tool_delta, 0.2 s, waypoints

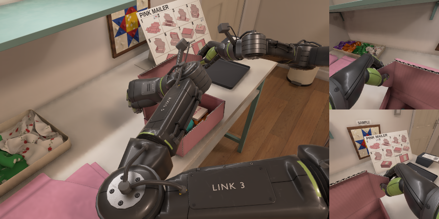R 117 422 768, -67 74 8, -1 -12 99, 0, tips 15 41 122, 20 54 125, 5 54 124, -13 53 122, -28 52 109. L -67 422 561, -14 82 56, 99 13 5, 0, tips 18 -41 123, 23 -53 126, 4 -52 125, -12 -49 121, -28 -49 109. Base. Camera 596, 0 64 77, 100 0 0

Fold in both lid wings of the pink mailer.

R499486502493503503500t503521490i500485493m500495498r501493497l500501500 L501512501507504496500t499475489i496519491m500505497r500503499l500499500 B500500500
